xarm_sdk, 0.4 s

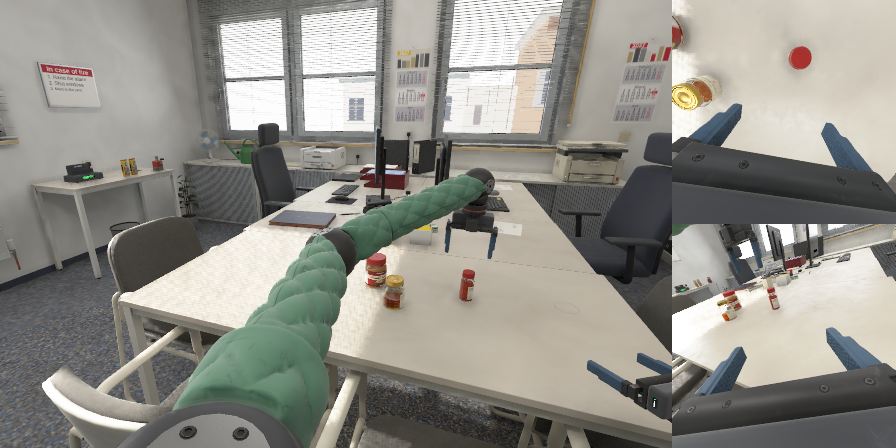R 853 351 122, 26 95 -17, 97 -26 0, 110. L 858 771 208, 0 1 -100, 68 -73 -1, 110. Camera 102 92 608, 40 86 -32, 91 -42 -1
right.set_servo_cartesian([853.3, 350.9, 122.1, -179.5, -80.0, 74.5])
right.set_gripper_position(850)
left.set_servo_cartesian([858.0, 771.4, 207.6, -179.4, -0.5, 42.9])
left.set_gripper_position(850)

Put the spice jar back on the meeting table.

right.set_servo_cartesian([853.9, 351.3, 122.0, -179.2, -80.0, 74.2])
left.set_servo_cartesian([856.1, 771.8, 207.5, -179.6, -0.1, 43.0])
